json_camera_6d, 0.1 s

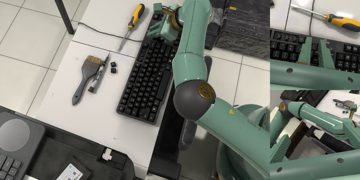R 271 -267 597, -68 67 30, -47 -71 52, 110. L 59 -198 925, -55 10 83, 34 -88 33, 15. Camera 851, -2 -38 -93
{"right": {"position": [0.271, -0.267, 0.597], "rotation": [-0.565, -0.212, -0.798, -0.472, -0.710, 0.523], "gripper": 0.110}, "left": {"position": [0.059, -0.198, 0.925], "rotation": [-0.757, -0.470, -0.454, 0.345, -0.878, 0.333], "gripper": 0.015}}

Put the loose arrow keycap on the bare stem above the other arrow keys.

{"right": {"position": [0.271, -0.267, 0.597], "rotation": [-0.564, -0.212, -0.798, -0.471, -0.711, 0.522], "gripper": 0.110}, "left": {"position": [0.109, -0.201, 0.930], "rotation": [-0.767, -0.462, -0.445, 0.332, -0.879, 0.342], "gripper": 0.013}}
